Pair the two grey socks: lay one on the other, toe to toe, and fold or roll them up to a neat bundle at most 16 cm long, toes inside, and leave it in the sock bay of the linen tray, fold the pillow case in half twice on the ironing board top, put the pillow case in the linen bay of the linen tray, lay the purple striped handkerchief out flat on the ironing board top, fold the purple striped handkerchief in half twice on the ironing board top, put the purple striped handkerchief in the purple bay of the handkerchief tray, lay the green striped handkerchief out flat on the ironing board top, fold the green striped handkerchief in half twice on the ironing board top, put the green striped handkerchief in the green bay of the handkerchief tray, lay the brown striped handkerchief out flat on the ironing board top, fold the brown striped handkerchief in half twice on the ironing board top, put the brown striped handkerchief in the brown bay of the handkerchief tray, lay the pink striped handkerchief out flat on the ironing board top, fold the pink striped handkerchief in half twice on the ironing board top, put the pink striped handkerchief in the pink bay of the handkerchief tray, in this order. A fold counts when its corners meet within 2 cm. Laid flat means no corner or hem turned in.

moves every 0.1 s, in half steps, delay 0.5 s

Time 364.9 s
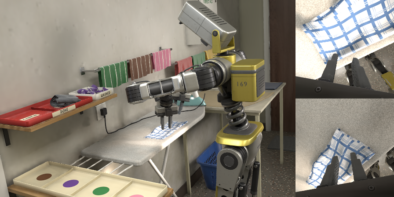C514 R525643726474596494591527530025e606583757 L510647676491599512593504536030e479580608

R460506478500470484500 L510502523504476502500
R460506476499470486504 L511502524504476502500
R464508470499472486500 L511504527506474501500
R467514465499472486500 L514506530506472501500
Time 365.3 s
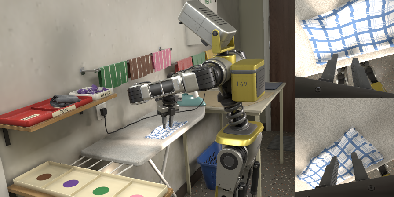C514 R516644723487599489584516551028e591584755 L512647681488598513584504554030e481582613

R465524456500470484500 L520514535506470501500
R464532452502470486500e428506442 L521520537504472502500
R472528461500478490500 L518518529503478500500
R481516477499486493503 L513512520503486500500
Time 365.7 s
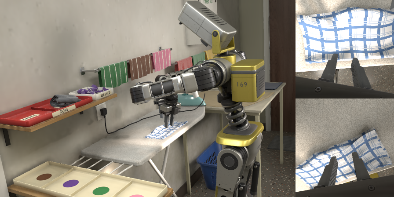C514 R508645718502599487572508569032e575585748 L514648686484598513572502570030e483584619

R491508489 L507506509503492500500
R498502497500498500494
R500500500
hold
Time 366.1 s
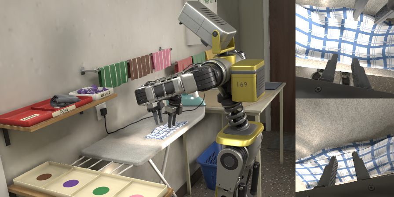C514 R500651708515598489556501583032e560587736 L518651693481597513556500583030e489588627

hold
hold
R502502499 L500502500
R503506498 L503506500
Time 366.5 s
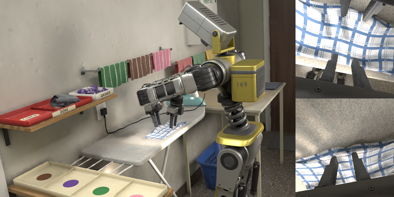C514 R499652707517598489554500584029e558587734 L519652695480597513553499585030e490589628

R505508496 L504510499498502501500
R505508496 L504510499
R506508498 L503508500
R504508499 L502508499
R502510499 L500510500
R500510500 L500510500
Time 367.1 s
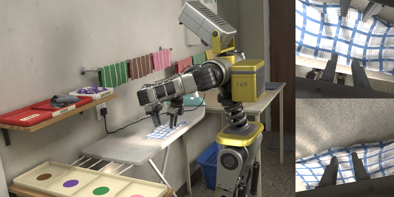C514 R500653706517598489554500584029e558588734 L519653695480597513554500584030e490590629

R500508500 L500508500
R500508500 L500508500
R499508498 L500510500
R500500500 L500500500
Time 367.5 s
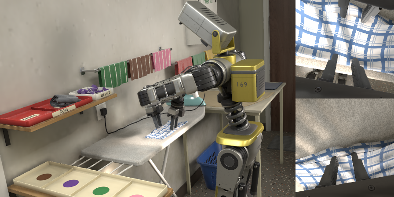C514 R501655706517598489554500584029e559589734 L520655695480597513554500584030e490591629

hold
hold
hold
hold
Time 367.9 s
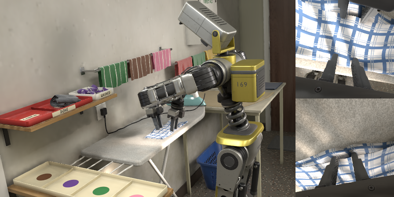C514 R501657706517598489554500584029e559590734 L520657695479597513554500584030e491592629

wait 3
R499504498 L500502500
R500506497 L498504501
R502506499500500500495 L498506501500500500494
R502506499 L498506501
L500506500
R502508499
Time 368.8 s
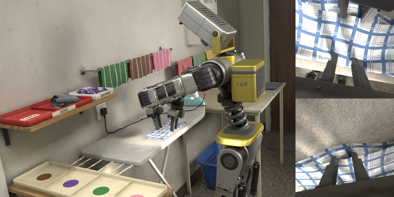C514 R501657706517598489554500584029e559590734 L520656695480597513554500584030e491592629

hold
R502506499499500498497
R502506499499500498496
hold
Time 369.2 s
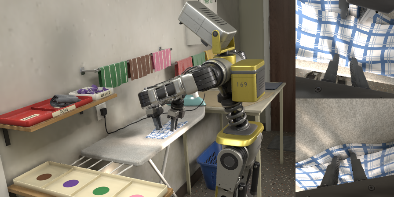C514 R501657706517598489554500584024e559590734 L520657695479597513554500584024e491592629

R500506500500500500497 L499506498500500500494
R500506500500500500496
hold
R501506502
R501506502499500498495 L499506498497500500492
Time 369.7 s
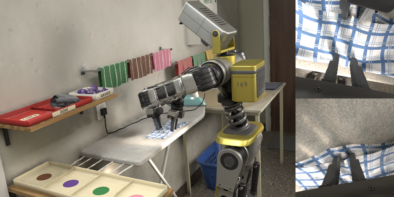C514 R501657706517598489554500584021e559590733 L520657695479597513554500584024e491592629

hold
R501506502500500500497
L499506498500500500500
L499506498500500500497
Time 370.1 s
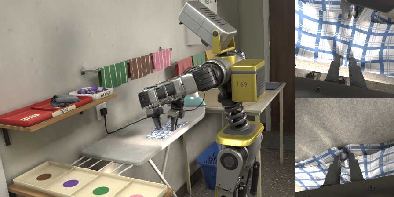C514 R501657706517598489554500584017e559590733 L520657695479597513554500584019e491592629

R500508500502500499497 L499506498500500500496
hold
R501506502500500500504
R501506502499500498495 L502506499499500498494
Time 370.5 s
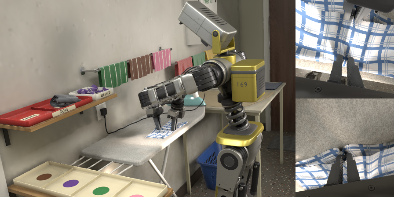C514 R501657706517598489554501584009e559590734 L520657695480597513554500584011e491592629

hold
R501506502500500500500
hold
hold
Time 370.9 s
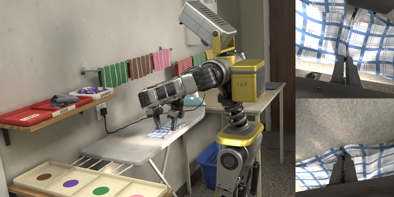C514 R501657706517598489554500584005e559590733 L519657695479597514554500584006e491592629

hold
R501508502
hold
hold
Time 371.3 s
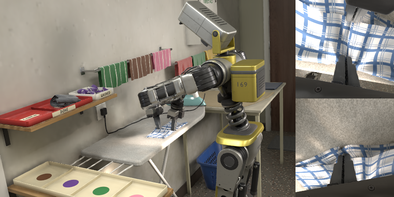C514 R501657706517598489554500584002e559590733 L519657695479597514554500584002e491592629

R502496503 L502494499
R504482505 L502480499
R502462506 L502464503497500500500
R503450508 L505452506
R507446512 L507450509
R510448515499500498500 L511452514
R514448517 L515456519
R516448520 L517456522
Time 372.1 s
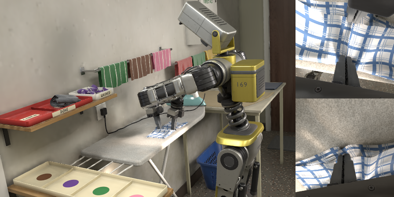C514 R501654706517598489554500584002e560588735 L519654695479597513554500584002e490590629

R519454523 L520458525e514474527
R520460525 L518462526
R521462529 L520462528
R521464532 L524462530
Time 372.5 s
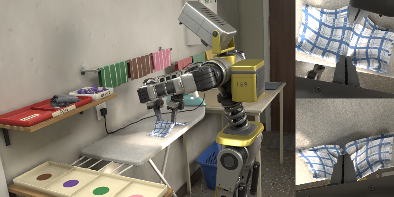C514 R503643709518598488554500584002e562583739 L521643698479597513554501584002e491585633

R522466534 L526464533
R523468533 L526466533
R523470533 L527470534
R525474534e528480519 L527474534
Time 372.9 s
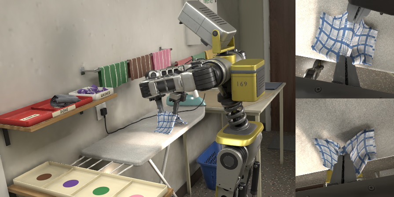C514 R507632714518598489554500584002e567578744 L525634703480597512554501584002e495580639

R520482528 L521480527
R513488520 L515486516
R506494511
hold
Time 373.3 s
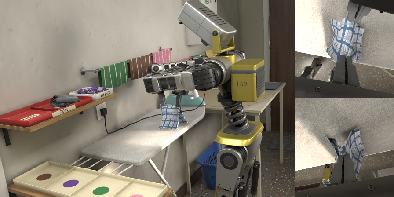C514 R513625722518598488554500584002e573575748 L531625711479597512554501584002e501576646

hold
hold
hold
hold
